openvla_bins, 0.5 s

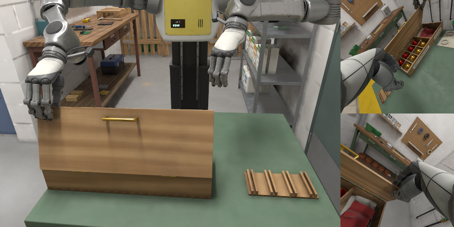R -312 0 693, -1 98 18, -12 18 -98, 16, tips 16 34 134, 25 67 136, 7 67 135, -12 67 131. L 152 -105 810, 3 88 47, 52 -42 74, 36, tips 14 -25 134, 25 -77 136, 6 -77 135, -11 -77 131. Base. Camera 539, -3 -88 -47

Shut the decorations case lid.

130 126 150 110 128 130 40 128 128 128 128 128 128 128 128 128 128 128 128 75 130 109 129 107 116 75 128 124 128 128 130 128 128 128 128 128 129 128 128 128 128
